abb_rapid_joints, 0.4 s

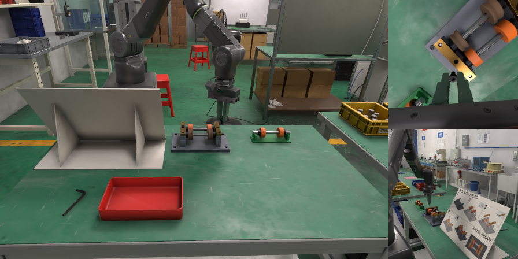R joints -47 55 75 0 50 -89, 497 375 109, 1 1 -100, -69 -73 -1, 12. Torso joints 532. Base. Camera 1335 141 504, -88 13 -46, 14 99 2
MoveAbsJ [-47.1,54.7,75.0,-0.1,49.6,-89.3], vmax, fine, tool0;
g_MoveTo 12.0;
Set_torso [532.2];
Set_base [0.0,0.0,0.0];

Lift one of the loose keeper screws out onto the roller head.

MoveAbsJ [-48.5,57.5,73.9,0.0,48.3,-49.7], vmax, fine, tool0;
g_MoveTo 0.0;
Set_base [0.0,-0.1,0.0];
